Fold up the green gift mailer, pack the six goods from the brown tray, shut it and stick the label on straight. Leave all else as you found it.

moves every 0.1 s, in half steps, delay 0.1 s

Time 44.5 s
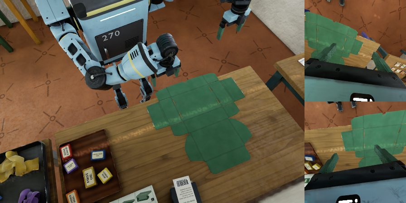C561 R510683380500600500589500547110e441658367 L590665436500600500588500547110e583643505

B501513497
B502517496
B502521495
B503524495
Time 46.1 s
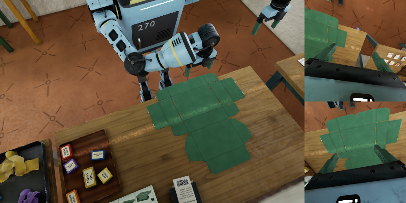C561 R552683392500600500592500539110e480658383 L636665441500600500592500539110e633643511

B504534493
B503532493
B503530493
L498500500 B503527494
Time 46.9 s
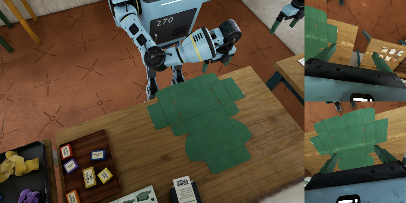C561 R572683397500600500593500536110e500658391 L658666442500600500593500536110e659643512

B501509498
B500506499
hold
hold
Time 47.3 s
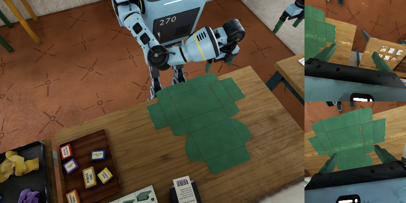C561 R575683398500600500594500535110e504658393 L661666443500600500594500535110e663643513

hold
hold
hold
hold
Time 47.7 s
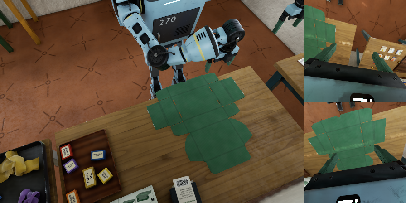C561 R575683398500600500594500535110e504658393 L661665443500600499594500535110e663643513

hold
hold
R465522469500500500488e451490471 L475532467500500500488
R430542440500500500476e404474447 L452566431500500500476e500522446
R414552424e388464445 L440578416e498528434
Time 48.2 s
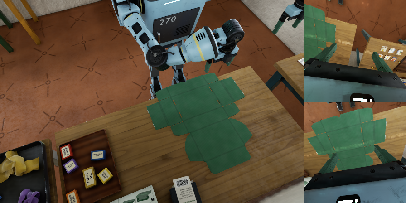C561 R572684396500600499594501535102e500657390 L659668441500600499594500535102e663645511

R414550426502500500487e395472461 L440570418500500500487
R416548432e403498477 L442572426
R416546432500500500489e412516487 L446574426498500500488
R416550430e416522492 L446576424
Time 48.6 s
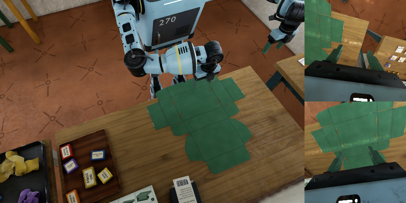C561 R554696380500600500594500535074e477652381 L646685423500600500594500535074e662652495

R416552428500500500488e420520498 L444576422500500500489
R414552428e424518502 L442574422
R414550430500500500488e430516506 L442574422498502500488
R416552430e438516508 L444576424
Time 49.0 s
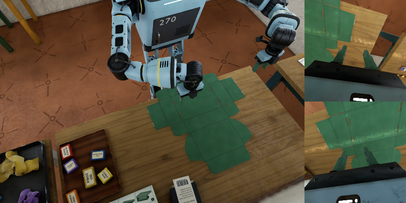C561 R535707364500600500594500535051e460657381 L634701405500600500594500535051e655661478

R420552430500500500484e448514510 L448574425498500498483
R430562428e466518509 L456582427
R446574430498500500475e488522508 L468588429500500500475
R474592439e520532505 L488598438
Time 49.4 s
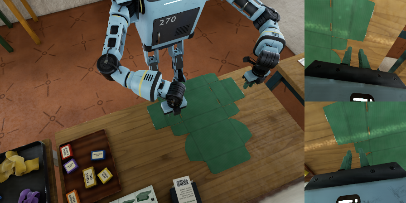C561 R517719349500600500594500535023e448661383 L622719389501600500594500535022e644669462

R498596448 L507598450
R507562472 L511566472
R506518492
hold
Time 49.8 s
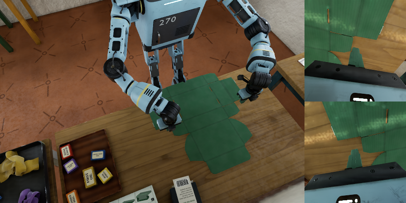C561 R514737338500600500593500536000e454667384 L621738378500600501594500535000e634675453

hold
L502502500
hold
R502500498
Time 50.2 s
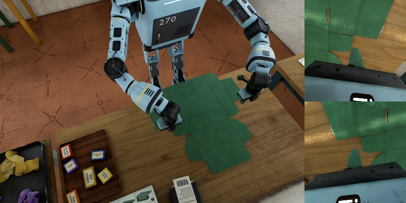C561 R515737338500600500593500536000e454667384 L621737378500600500594500535000e634675454

hold
R502500500
R502500500
hold
hold
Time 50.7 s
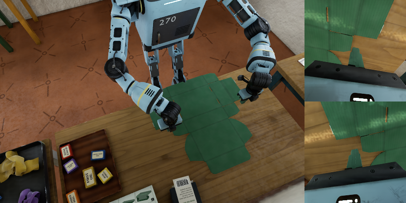C561 R515737338500600500594500535000e455667384 L621737378500600500594500535000e634675454

R508532504 L502530504
R512560506502502500500 L504558506500498500500
R510556506 L504554504
R506530500 L502528498
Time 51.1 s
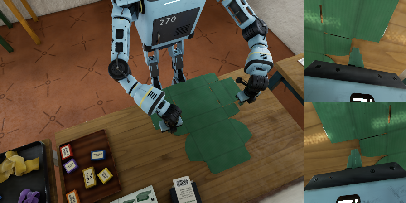C561 R516745339500600501594500535000e458671385 L622745379500600500593500536000e632677454

R502518500 L498516498
R500514502 L496514500
R506506504 L494508498
R512504506 L492504496
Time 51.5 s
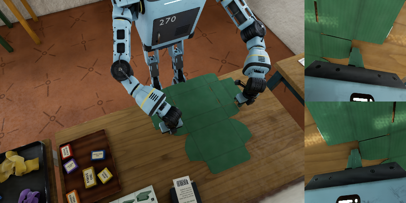C561 R517749338500600500594500534000e460673386 L622749379500600500593500536000e631679454

R514504506500498500500 L488502494
R512502504 L486502494
R510500504 L490500496
R510498504 L490498496
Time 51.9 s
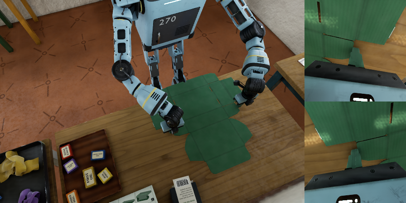C561 R518749339499600500594501535000e461673386 L620749378501600500593499536000e630679453

R510496504 L492494496
R510492504 L492490496
R510486506 L490486496
R510482506 L490484496
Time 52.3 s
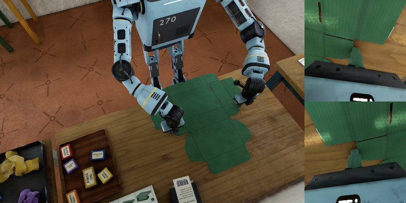C561 R519748339499600500594501535000e461673386 L620748378501600501593499536000e630679453

R514476506 L486476494
R518468507 L482466493
R526458509e502478492 L474458489
R536456513 L466456485
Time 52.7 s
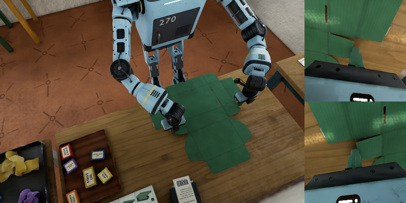C561 R520742340498600500594502535000e460671385 L619742378502600501593498536000e631677453

R549458519 L453458481
R559466522 L443466478e487486478
R569478526504498492500 L433478474496502508500
R571492526504500490500 L431492474496502510500
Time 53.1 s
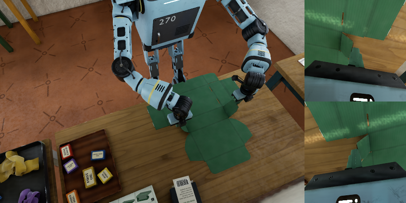C561 R529733343499600500594500535000e463666383 L610733374501600500593499536000e630673449

R565490520502502490500 L437492474494500510500
R563500522502500490500 L437502476494500510500
R559520524504500490500 L439520480496500508500
R555530520504500490500 L445532480496500508500
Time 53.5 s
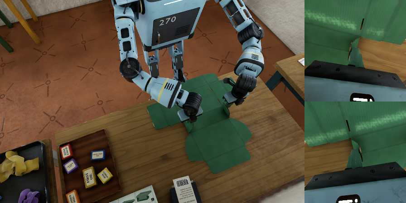C561 R543733348506600502594493535000e471668384 L596733369493600497593507535000e623675445

R545540517504500492500e532514513 L455540483496500508500
R534544513504500492500 L468544487496500508500
R522542507502500492500 L480542491498500508500
R514538506 L486538492498500506500
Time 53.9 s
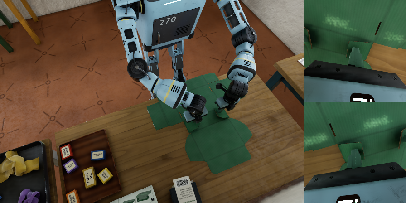C561 R552742352513599505593486534000e479672387 L587742366487599495593514535000e616679442

R506532502500500498500 L492530496
R504524502 L496524498
R500516502
L500516500
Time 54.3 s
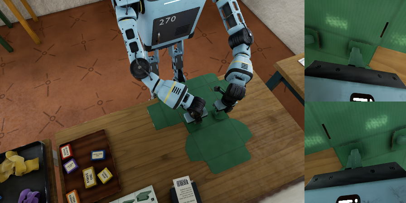C561 R553746352515599505593485534000e482674389 L586746365486599494592516535000e612681442

hold
hold
hold
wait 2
R481490525500498504500 L501488530502500496500
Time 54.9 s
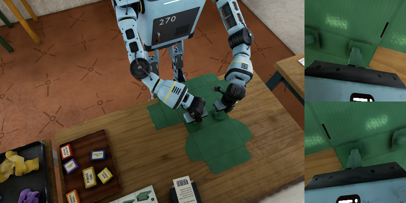C561 R553746352515599505593484534000e482674389 L586746365485599494592516535000e612681442

R461466547498498510500 L504464562504498492500e563502538
R444454554496500510500 L510454580504498490500
R430464558496500508500 L515464592504500490500
R418488558498500508500 L521488601
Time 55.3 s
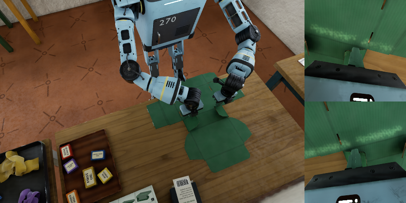C561 R544739361509600503593490535000e470673386 L587739378491600495593510536000e623681448

R416496554500500506500e412494501 L527496597504500496500
R414498555500500506500 L529500597504500494500
R414498555500500506500 L529500599504500494500
R412500555500500506500 L529502599504500496500
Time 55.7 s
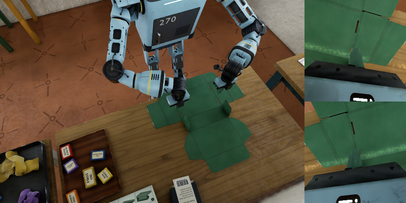C561 R526738373505600501593495536000e450673387 L592738399496600497593505536000e636683463

R412502555500500506500 L529502597504500496500e548490571
R413506553500500506500 L529504597504500496500e544486571
R417514552498500506500 L527510597504500496500e538488573
R425532550 L523530589e528494571
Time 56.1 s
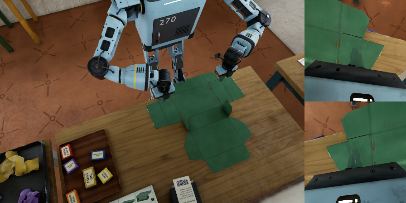C561 R507739385501600500593499535000e433672391 L599739420499600498593501536000e646682479

R437548546 L516548576e518500564
R463542529 L507544548e507504540
R488526510 L500528516
R500518500 L498518500
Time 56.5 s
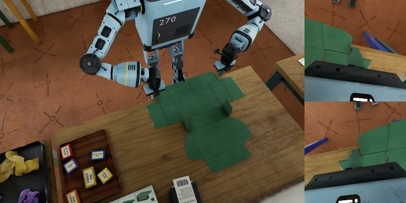C561 R496747393500600500593500536000e421673397 L601747434500600499593501536000e651681492

R502514500 L498514498
R506508504 L494508498
R510504506 L490504496
R512504506 L486504494
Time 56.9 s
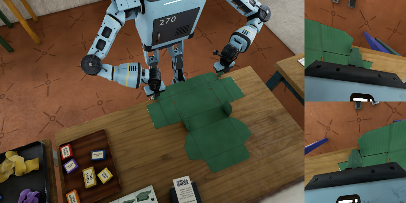C561 R497749393500600500593500536000e422674397 L601749433500600499593500536000e650683492

R512504504 L486502494
R510502502 L488500496
R510500502 L488498496
R510496502 L488496496
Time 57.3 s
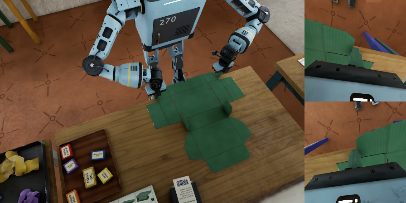C561 R498749394499600500594501535000e424675397 L600749433501600500593499536000e649683490

R510492502 L490492496
R510488504 L490488496
R510484504 L490484494
R514476506 L486476494
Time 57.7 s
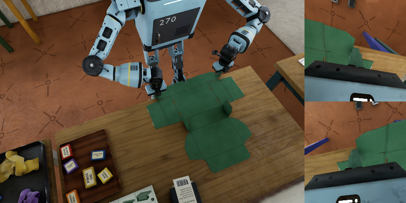C561 R498747393498600500594502535000e424674397 L599747433501600500593499536000e649683490

R518468507 L484468494
R524462509e514486486 L476460491
R534458513 L468458487
R547458517 L455460483
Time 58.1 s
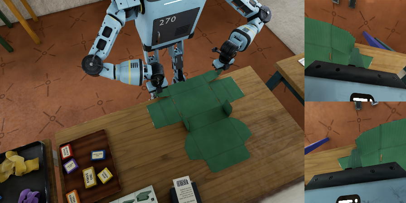C561 R500740394498600499594502535000e425672395 L597739432502600500593498536000e649682488

R557464520 L445466480
R567476524504500492500 L433478474498500508500
R571490526506500490500 L427492472496500510500
R563492522504500490500 L435494472494500510500e471514461
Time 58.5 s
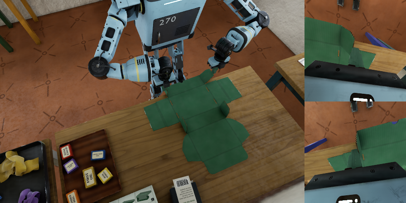C561 R512733399501600501594499535000e433672391 L586733428499600500593501536000e645684479

R561500526504500490500 L437502476494500510500
R559516524504500490500 L439518480496500510500
R557530520504500490500 L443532480496500510500
R547540517502500490500 L455538481496500508500
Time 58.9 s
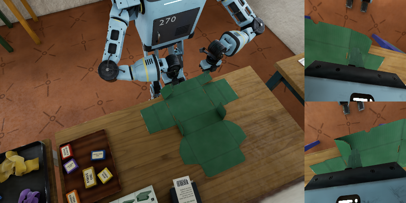C561 R525734404508600504593492535000e443677390 L572735423492600497593509536000e638688472

R534544513502500490500e518522509 L466542487496500508500
R522542509502500492500 L476542493496502508500
R514538506502500494500 L486538494498500506500
R508532504 L492532496
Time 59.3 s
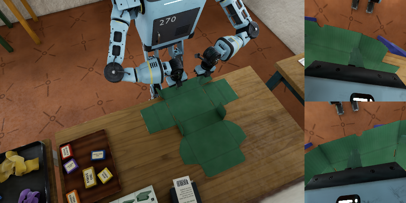C561 R532743406514599505593485535000e448682392 L566743420486599494592515535000e633693471

R504524502 L496524498
R502514502 L498514500
hold
L500502500
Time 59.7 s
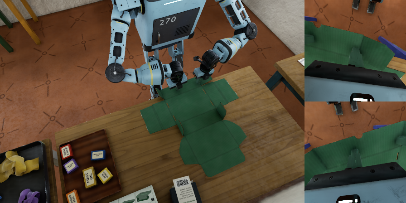C561 R533748407514599505592485535000e449685393 L565748420486599494592515536000e632695472

hold
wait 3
R486496496500498500500 L475480463500498496500
R472490493 L456460429502500492514
R464488491500498500500 L472460425502520490509
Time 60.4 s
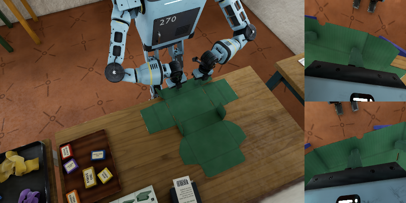C561 R531747407514599505592485536000e448684393 L561745414487599494592514536000e629695469

R464488493500498502500 L500472438502544490517
R466486497500498502500 L513484456500556492500
R466486499500498502500 L507492468498562496518e497464464
R466488507500498502500 L497498474498564496500
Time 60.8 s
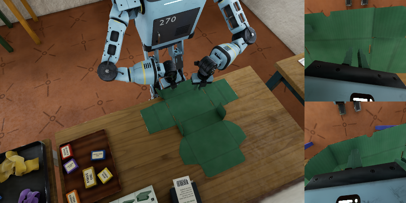C561 R523744405514599506592485537000e440681393 L561740402493600498600507504024e622689455

R470486515498498504500 L495500474498564496509
R473488523 L495500476498564496500
R477488525498500504500 L495498476498562496510
R477486527e492492500 L497500476498562496500
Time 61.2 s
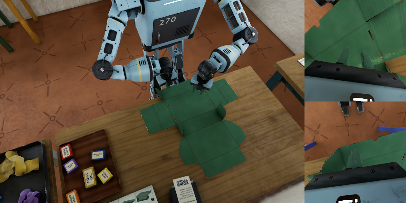C561 R516741409511599505592488538000e435679394 L560739396495600499590504457043e621683448

R477486527500500504500 L497500476500564496516
R471488521498500506500 L497502476500564496500
R466492515498500508500 L495506476498560498526
R462494505498500508500 L495514480498550498500
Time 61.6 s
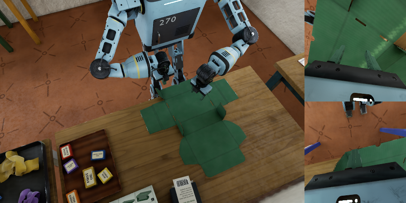C561 R511738414508600503592492538000e432678394 L559740391498600500560501420069e617679443

R462496497496500508500 L498520484498538498534
R468500489496500508500 L498524492498522498500
R475504483498500508500 L500524496500510500500
R486504488 L500516500
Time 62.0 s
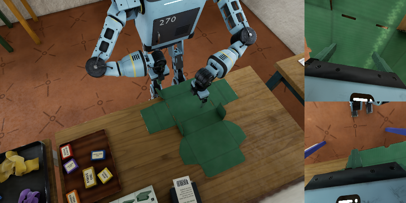C561 R503738413502600501592498538000e427676395 L558744388499600500538500408110e614678441

hold
R500500500
L500500500
R496498496498500500500 L502502500
R468494485 L512502500
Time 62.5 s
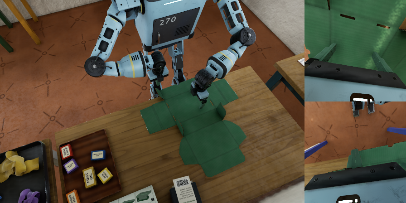C561 R502738412500600501592499538000e426675396 L558745388499600500538500407110e614679441

R439488472 L524502501500498498500
R449486453498500500500 L528504501
R474488437498500502500e476466503 L528506501e518492507
R506492428e508478486 L520514501
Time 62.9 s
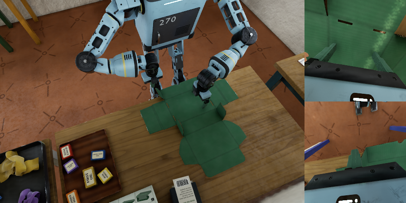C561 R492736405500600499592500538000e416669399 L563746388500600500539500408110e616679443

R526492427 L512520500
R531492455 L504516502
R530490485 L502510500
R540490507502500496500
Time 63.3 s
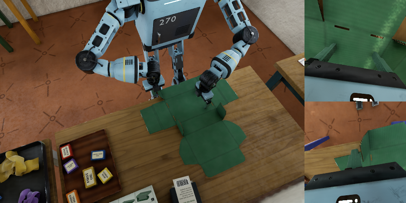C561 R496734392499600499592501538000e420667395 L565748388500600500538500408110e618679443

R553488518502500492500
R561494524504500492500
R563506526504500492500
R559520524504500492500
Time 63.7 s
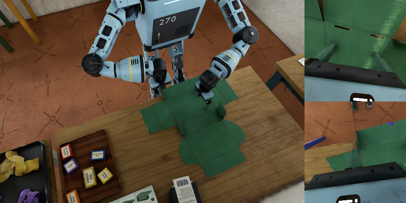C561 R507732395504600501592496538000e428669392 L565748388500600500538500408110e618679443

R553532520504500492500e538524495
R543540517504500492500
R534542511504500490500
R522542507502500492500
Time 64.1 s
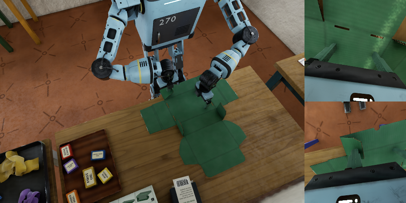C561 R518738400510599504592490538000e436675391 L565748388500600500538500408110e618679443

R514536504502500494500
R508530502
R504522500
R502516500
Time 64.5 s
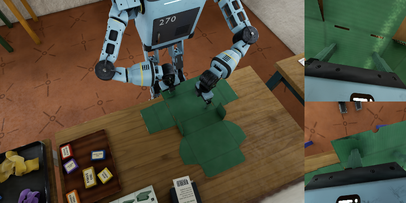C561 R522746401514599505591485538000e438680393 L565748388500600500538500408110e618679443

hold
hold
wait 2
L518490515500476500484
L533472533500450500465
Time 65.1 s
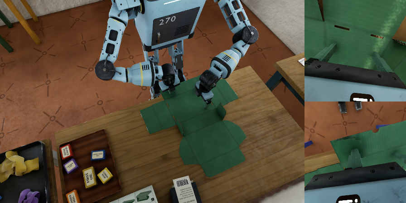C561 R522746401514599505591485538000e438680393 L565748388500600500538500408110e617679443

L541466541500438500500
L541480545500438500466
L543488545500436500500
L543490543502436500478
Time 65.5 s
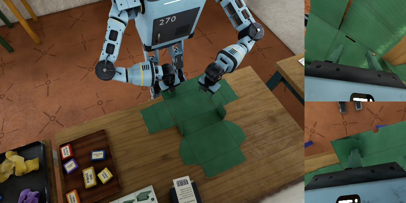C561 R522746401514599505591485538000e438680393 L573743397500600500573500432061e628680451

L545492545502434500500e541502547
L545496545500434500481
L545498543500436500500
L543502545502436500483
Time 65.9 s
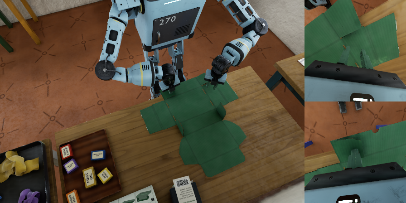C561 R522746401514599505591485538000e438680393 L583741407500600499597500475025e637681462

L541502545502434500500
L538502551500438500491
L510508570500450500500
L482514583500466500500
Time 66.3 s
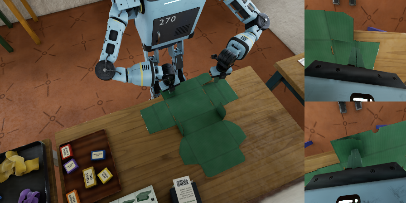C561 R522746401514599505591485538000e438680393 L592741418500600500597500524000e644683475

L470510553502482500500e501512518
L468498509
L470480485
L471464483
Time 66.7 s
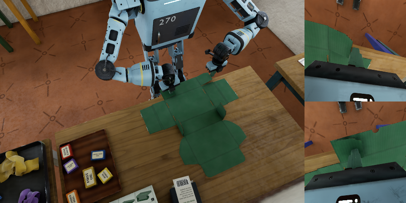C561 R522746401514599505591485538000e438680393 L587742429500600500592500539000e644685480

L459462477
L449468473
L441478470496500506500
L437488470496500508500
